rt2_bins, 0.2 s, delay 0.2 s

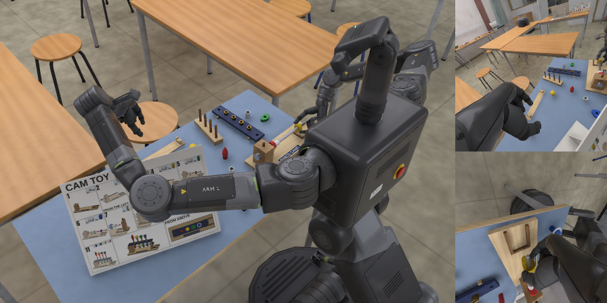R 372 -253 807, 40 81 -44, -70 -4 -71, 15, tips 16 25 124, 15 67 125, 7 44 67, -10 42 59, -21 40 53. L 536 329 1051, -22 -26 -94, -77 64 0, 23, tips 15 -21 124, 15 -73 125, 6 -43 74, -10 -40 66, -22 -39 60. Base. Camera -320 740 1878, 52 -46 -72, -67 -74 0

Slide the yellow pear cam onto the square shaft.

0 128 152 128 128 144 128 255 128 128 128 128 128 128 128 128 128 128 128 128 128 128 128 128 128 128 128 128 128 194 128 128 128 128 128 128 128 128 128 128 128 128 128 128 128 128 128 128
